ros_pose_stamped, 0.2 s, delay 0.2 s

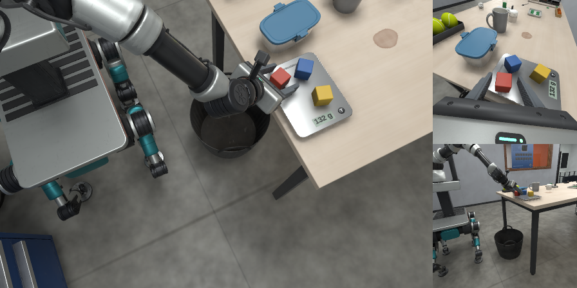R 369 643 781, -23 75 -62, 96 29 0, 72. Camera 676 301 1520, -28 13 -95, 43 90 0
pose: {position: {x: 0.3688, y: 0.6425, z: 0.7813}, orientation: {x: -0.537, y: -0.722, z: -0.259, w: 0.352}}
gripper: {position: 0.0720}

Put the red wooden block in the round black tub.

pose: {position: {x: 0.3688, y: 0.6436, z: 0.7806}, orientation: {x: -0.537, y: -0.721, z: -0.260, w: 0.352}}
gripper: {position: 0.0364}
